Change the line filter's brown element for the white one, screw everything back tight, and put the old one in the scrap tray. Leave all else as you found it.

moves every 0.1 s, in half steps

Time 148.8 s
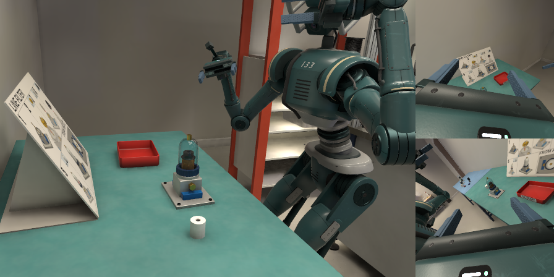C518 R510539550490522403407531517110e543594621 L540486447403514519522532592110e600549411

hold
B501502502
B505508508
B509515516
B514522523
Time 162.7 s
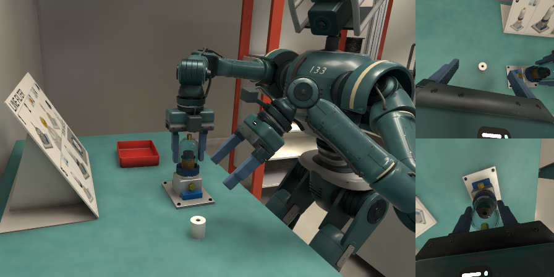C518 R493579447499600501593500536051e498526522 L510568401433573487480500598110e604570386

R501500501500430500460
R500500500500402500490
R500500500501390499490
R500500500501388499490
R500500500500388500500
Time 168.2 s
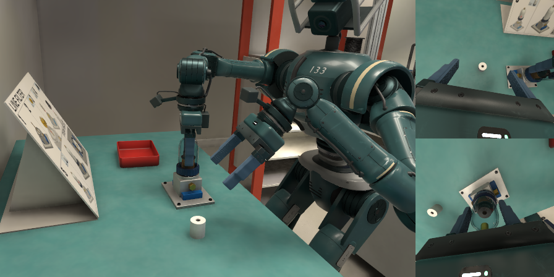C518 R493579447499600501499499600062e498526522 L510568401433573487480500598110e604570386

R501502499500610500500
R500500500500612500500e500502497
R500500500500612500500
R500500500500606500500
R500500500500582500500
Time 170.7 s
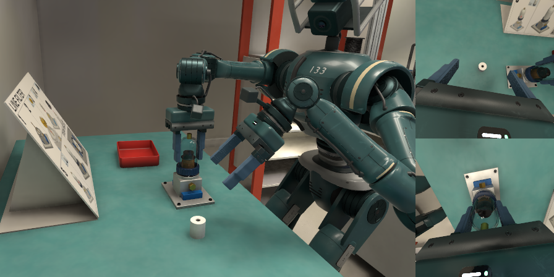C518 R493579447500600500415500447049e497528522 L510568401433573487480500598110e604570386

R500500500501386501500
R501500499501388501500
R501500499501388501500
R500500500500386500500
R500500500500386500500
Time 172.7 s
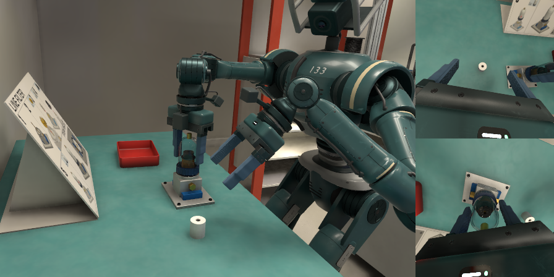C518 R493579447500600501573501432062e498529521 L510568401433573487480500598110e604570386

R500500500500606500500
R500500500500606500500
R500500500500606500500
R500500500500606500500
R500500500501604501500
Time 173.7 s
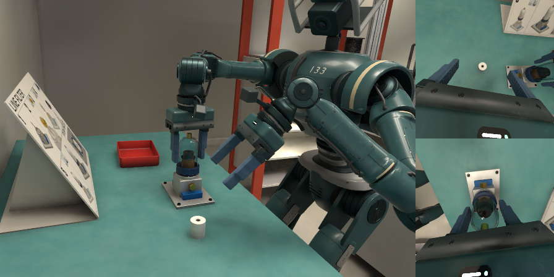C518 R493579447499600501409500458062e498528521 L510568401433573487480500598110e604570386

R500500500500600500500
R501500501500578500500
R500500500500550500460
R500500500500508500460
R500500500500470500460
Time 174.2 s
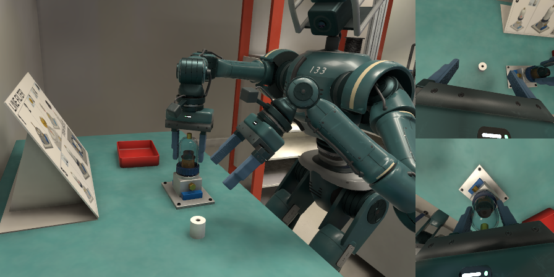C518 R493579447500600501401500513049e498527522 L510568401433573487480500598110e604570386

R500500500500430500460
R500498500500402500490
R500498500500390500490
R500498500500388500490
R500496500500388500500
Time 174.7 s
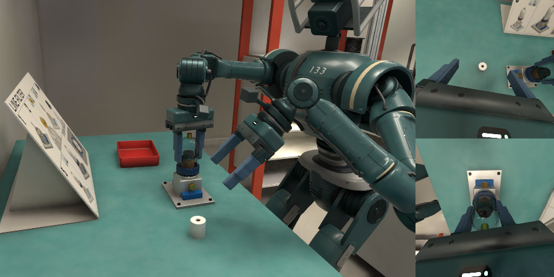C518 R493579447499600501418500442049e498528522 L510568401433573487480500598110e604570386

R500496500500388500500
R500496500500388500500
R500496500500388500500
R500494500501388499500
R500494500501386499500
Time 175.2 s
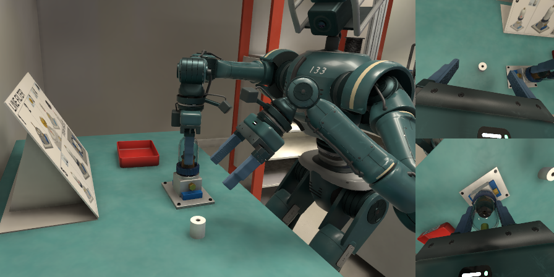C518 R493579447499600501518501402049e498528522 L510568401433573487480500598110e604570386

R500494500501386499500
R500496500501388499500
R500498500500396500500
R500500500500408500500
R500500500500440500500
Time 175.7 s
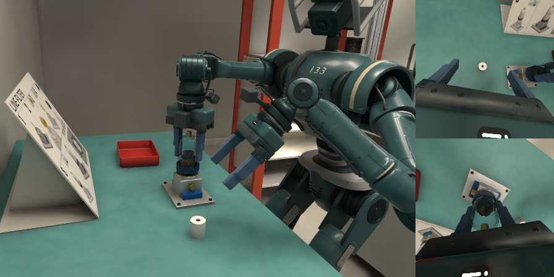C518 R493578447500600501592501460049e498528521 L510568401433573487480500598110e604570386

R501500499500474500500
hold
R501500501500498500500
hold
hold
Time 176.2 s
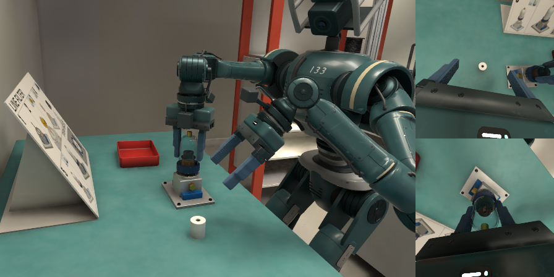C518 R493578447499600501596501472049e498528521 L510568401433573487480500598110e604570386

R500494500
R500484500
R500464500
R500446500
R500434500
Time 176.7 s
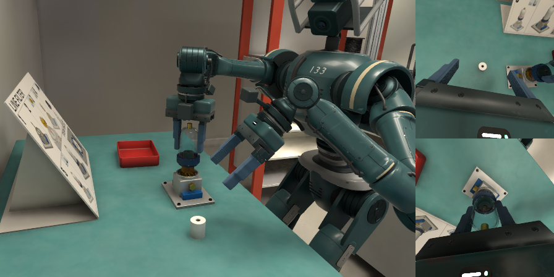C518 R493571447499600501596501471049e498525521 L510568401433573487480500598110e604570386

R500432500500502500500
R497442508500508500500
R493458519500520500500
R483478547500546500500
R472490574500572500500
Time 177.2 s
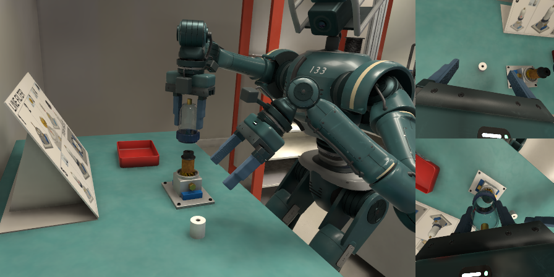C518 R492558450499600501592501461049e497518525 L510568401433573487480500598110e604570386

R466498593500590500500
R465502602500600500500
R467514600501604499500
R467530592501604499500
R475552565500600500500
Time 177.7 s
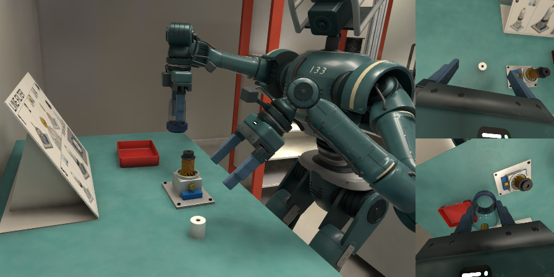C518 R482561477499600501520501402049e489520550 L510568401433573487481500598110e604570386

R485566537500590500500
R495576515500564500500
R498578504500538500500
R500578500500518500500
R500576500
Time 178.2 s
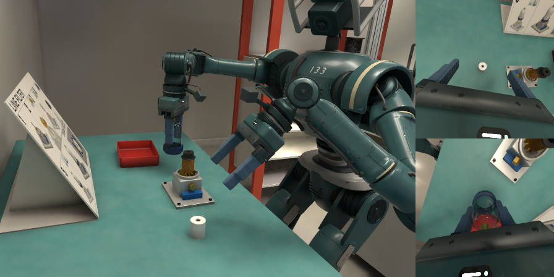C518 R480580482500600501469501405049e488529556 L510568401433573487480500598110e604570386

R500568500
R500556500
R500538500
R500526500
R500514500
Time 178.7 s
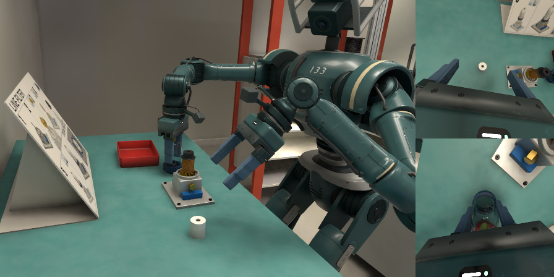C518 R480594482500600501469501405049e488536557 L510568401433573487480500598110e604570386

R500506500
R500506500
hold
hold
R500506500500500500519
hold
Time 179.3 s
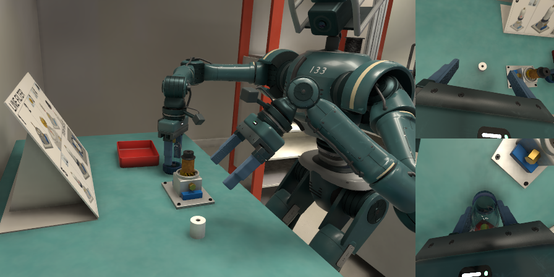C518 R480595482500600501469501405059e488536557 L510568401433573487480500598110e604570386

hold
hold
hold
hold
R500492500
R500480500
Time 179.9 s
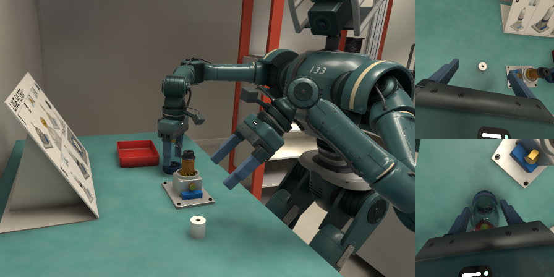C518 R480593482499600501469500405068e488536557 L510568401433573487480500598110e604570386

R500454500500502500500
R500428500500506500500
R500408500500522500500
R502404496500544500500
R507414483500570500500
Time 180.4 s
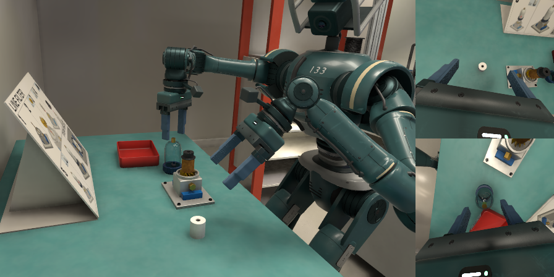C518 R480572481499600501447500415068e488527556 L510568401433573487480500598110e604570386

R512430468500588500500e507454466
R521456440500598500500
R531480415500602500500
R536496400500602500500
R536500397500602500478
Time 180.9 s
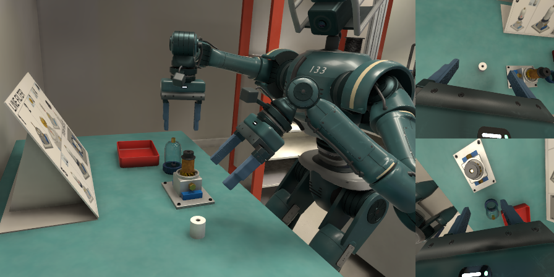C518 R488564462499600501400500490068e492519538 L510568401434574487480500598110e604570386

R533504405500602500500
R528510421499604501500
R518522449499604501500
R510534475499602501500
R503540492499602501500
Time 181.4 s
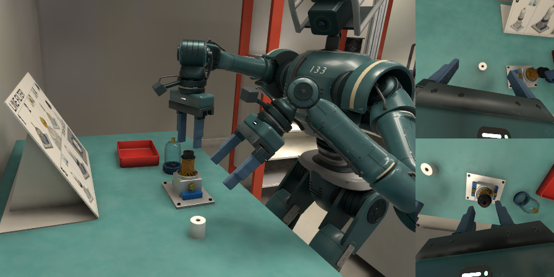C518 R493570447500600501434499575046e499519521 L510568401433573487480500598110e604570386

R500538497499602501500
R499530501500602500500
R499520501500604500500
R500510500500604500500
R500504500500602500500
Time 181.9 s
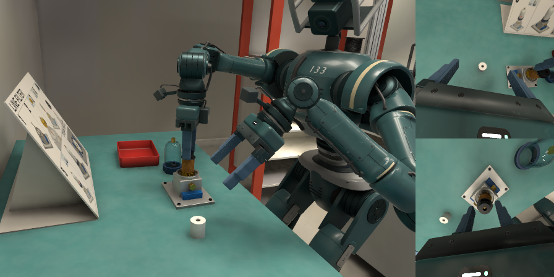C518 R493576447500600501523499597046e498521521 L510568401433573487480500598110e604570386

R500500500500602500500
R500500500500602500500
R500500500500600500500
R500500500500594500500
R500498500500572500500
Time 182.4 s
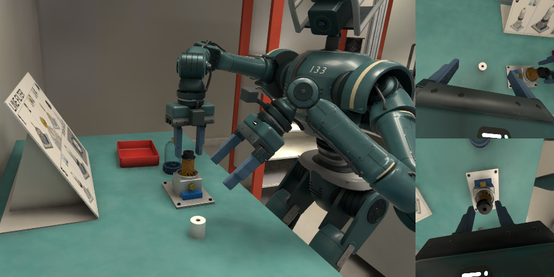C518 R493576447500600501590500543046e499520522 L510568401433573487480500598110e604570386

R500498500500546500500
R500500500500522500500
R500500500500508500460
R501500499500500500460
R500500500500498500460
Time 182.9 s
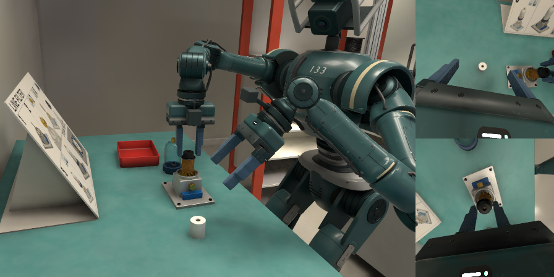C518 R493576447500600501596500529032e499519521 L510568401433573487480500598110e604570386

R500500500500500500463
hold
hold
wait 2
R500500500500482500500
R500500500500460500500
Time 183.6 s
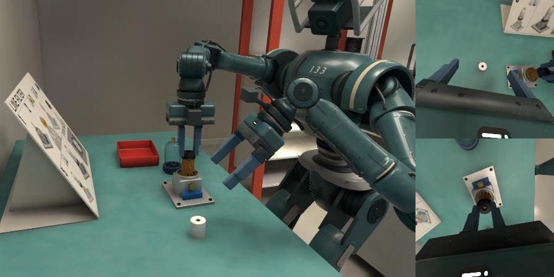C518 R493576447500600501594500533026e499519521 L510568401433573487480500598110e604570386

R500500500500428500500
R500500500500402500500
R500500500500390500500
R500500500500388500500
R500500500500388500500
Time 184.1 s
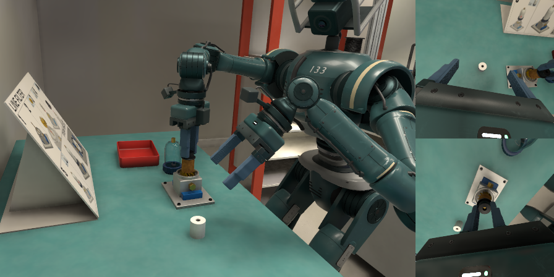C518 R493575447499600501537499593026e498521522 L510568401433573487480500598110e604570386

R500500500500388500500
R500500500500388500500
R500500500500388500500
R499500499500388500500
R499500499500386500500
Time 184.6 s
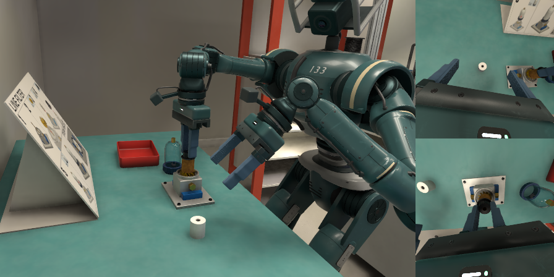C518 R493575447499600501439499579026e498523522 L510568401433573487480500598110e604570386

R499500499500386500500
R499500499500388500500
R500500497500388500500
R500500497500388500500
R501500499500386500500
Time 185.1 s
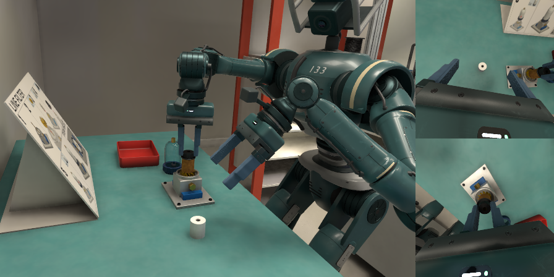C518 R493575447499600501400499498026e498524522 L510568401433573487480500598110e604570386

R501500499500386500500
R501500499500388500500
R501500499500388500500
R501500499500386500500
R501500499500386500500
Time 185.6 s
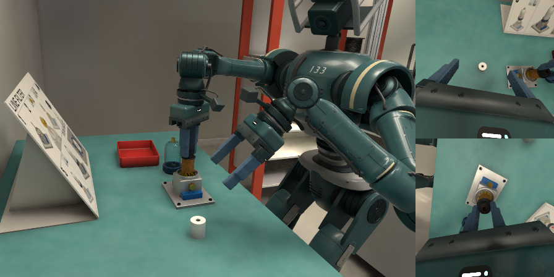C518 R493575447499600501461500408026e498525522 L510568401433573487480500598110e604570386

R501500499501388499500
R501500499501388499500
R503500500501388499500
R503500500500388500500
R503500500501388499500
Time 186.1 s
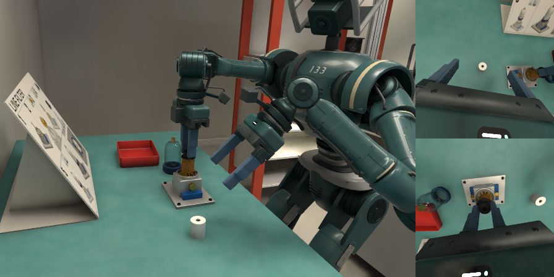C518 R493575447499600500559501420026e498526522 L510568401433574487480500598110e604570386

R503500500501394499500
R501500501500420500500
R501500501500450500500
R501500501500476500500
hold
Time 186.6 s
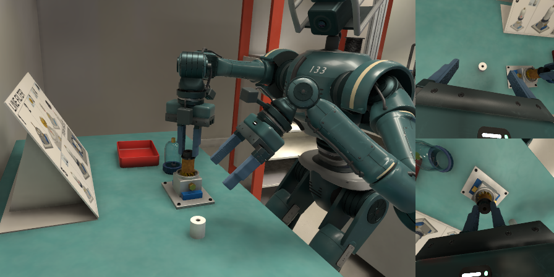C518 R493575447499600500595501470026e498526521 L510568401433573487480500598110e604570386

hold
R501500501501518499513
R501500501501540499500
R500500500501572501500
R500500500501596501500
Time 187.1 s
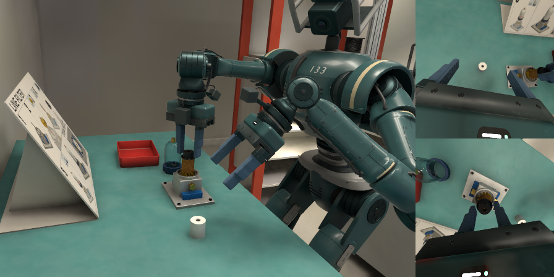C518 R493575447500600501583501444039e498526521 L510568401433573487480500598110e604570386

R500500500499608501500
R499500501499612501500
R499500501500612500500
R500500500500612500500
R501500499500612500500
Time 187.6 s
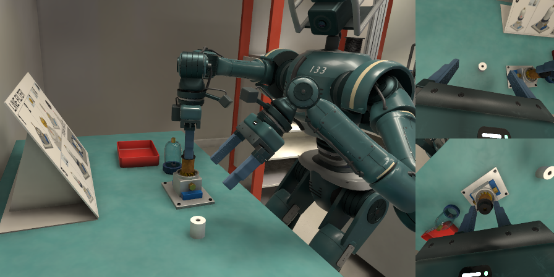C518 R493575447499600501496501400039e498525521 L510568401433573487480500598110e604570386

R500500500500610500500
R499500499499610501500
R499500499499612501500
R500500500500612500500
R500500500500612500500
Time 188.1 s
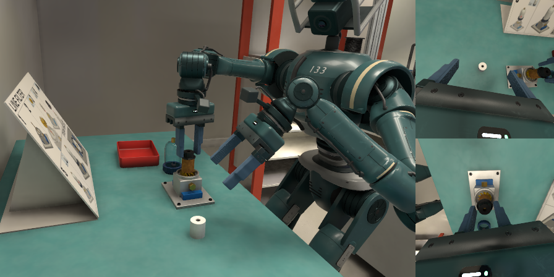C518 R493575447499600501412500452039e498525521 L510568401433573487480500598110e604570386

R500500500500612500500
R501500501500610500500
R500500500500610500500
R500500500500612500500
R500500500500612500500
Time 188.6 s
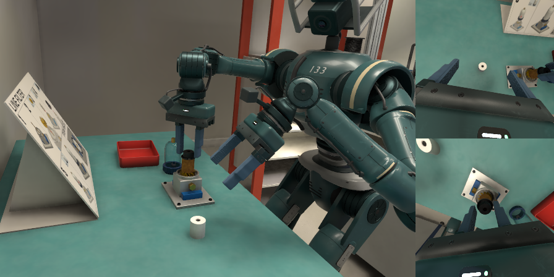C518 R493575447500600501413499550039e498524521 L510568401433573487480500598110e604570386

R500500500501612501500e503486503
R500500500501612501500
R500500500500610500500
R500500500500610500500
R500500500500612500500
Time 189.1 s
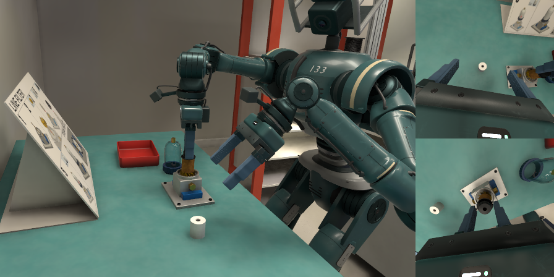C518 R493575447500600501498499600039e498521521 L510568401433573487480500598110e604570386

R500500500499612501500
R500500500500610500500
R500498500500610500500
R500500500500606500500
R500500500500584500500
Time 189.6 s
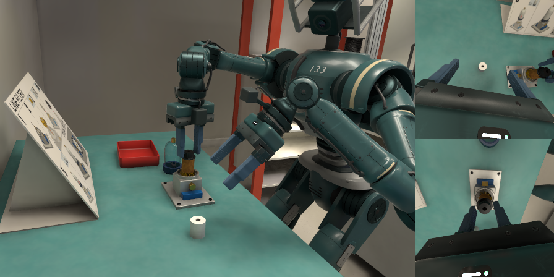C518 R493575447499600501584500554039e499519522 L510568401433573487480500598110e604570386

R500500500500552500461
R501500499500510500500
R500500500500470500500
R500500500501430499500
R500500500501402499500
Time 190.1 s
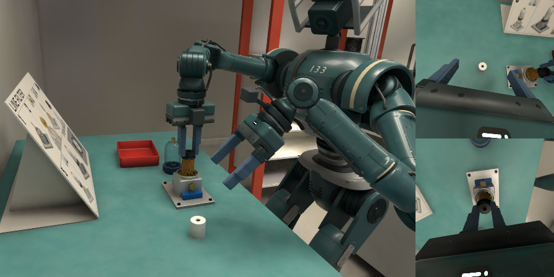C518 R493575447499600501587500549026e499519521 L510568401433573487480500598110e604570386

R500500500500390500500
R500500500500388500500
R500500500500388500500
R500500500500388500500
R500500500500388500500
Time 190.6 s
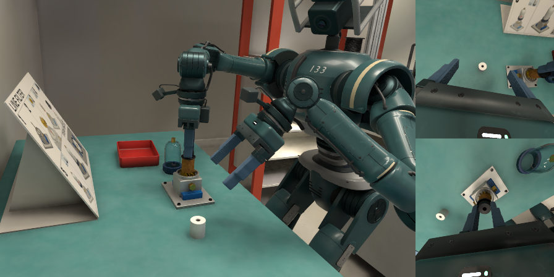C518 R493575447499600501494499600026e498521522 L510568401433573487480500598110e604570386

R500500500501388499500
R500500500501388499500
R499500499500386500500
R499500499500386500500
R499500499500388500500
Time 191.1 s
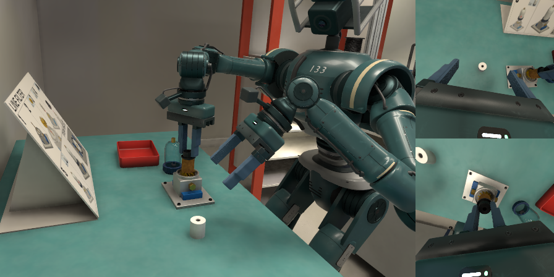C518 R493575447499600501411499545026e498523522 L510567401433573487480500598110e604570386

R500500497500388500500
R500500497500388500500
R501500499500388500500
R501500499500386500500
R501500499501386499500
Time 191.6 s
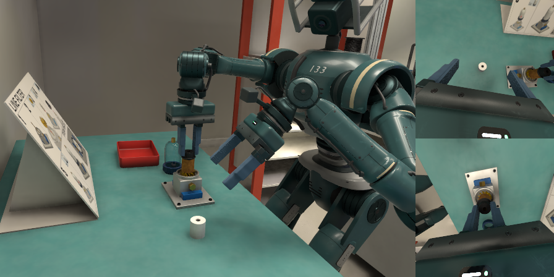C518 R493575447499600501416500446026e498524522 L510568401433573487480500598110e604570386

R501500499501388499500
R501500499500388497500
R501500499500386497500
R501500499501386499500
R501500499500388500500
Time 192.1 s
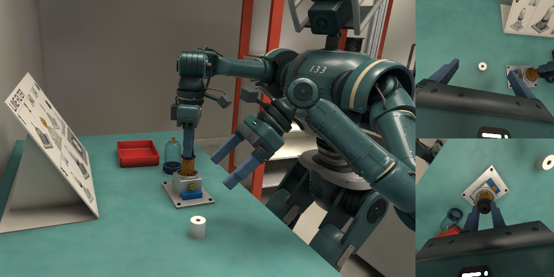C518 R493575447499600501504501400026e498525522 L510568401433573487480500598110e604570386

R503500500500388500500
R503500500501388499500
R503500500501388499500
R503500500500394500500
R501500501500420500500
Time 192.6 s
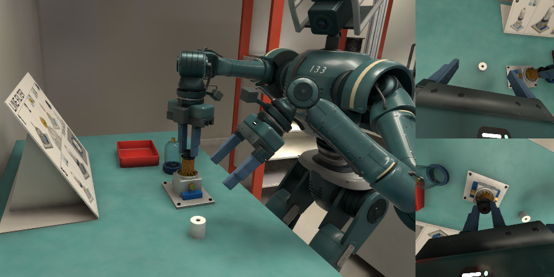C518 R493575447499600501587501451026e498526521 L510568401433573487480500598110e604570386

R501500501501452499500
R501500501501478499500
R501500501500492500500
hold
hold
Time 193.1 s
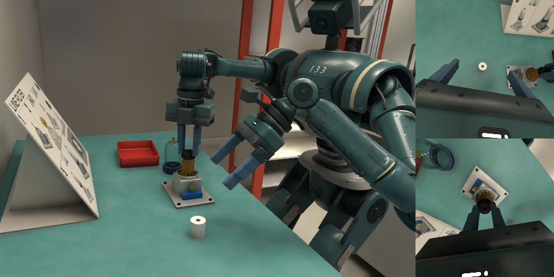C518 R493575447499600501596501472026e498526521 L510568401433574487480500598110e604570386

R501500501500518500513
R501500501500540500500
R501500501500572500500
R500500500500598500500
R499500499500610500500
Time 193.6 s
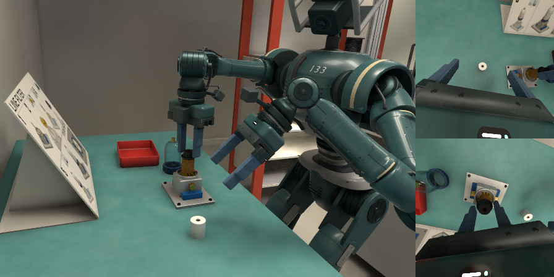C518 R493575447499600501571501430039e498526522 L510568401433573487480500598110e604570386

R499500499500610500500
R500500500500612500500
R500500500500612500500
R500500500500612500500
R500500500500612500500
